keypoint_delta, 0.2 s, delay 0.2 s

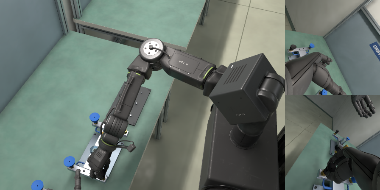R -137 1016 425, -1 100 -8, -65 -7 -76, 14, tips 12 24 104, 22 50 105, 4 53 104, -9 36 47, -18 35 43. L -213 807 311, -43 6 90, 81 -41 41, 81, tips 13 10 103, 18 -89 104, 3 -89 105, -11 -90 102, -24 -88 86. Base. Camera 1942, 1 79 61, 100 -1 0

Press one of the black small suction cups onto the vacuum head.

R500511500491498489510500511t502515495i498491497m500494498r500499500l500500500 L499500500501501500501500500 B500500500
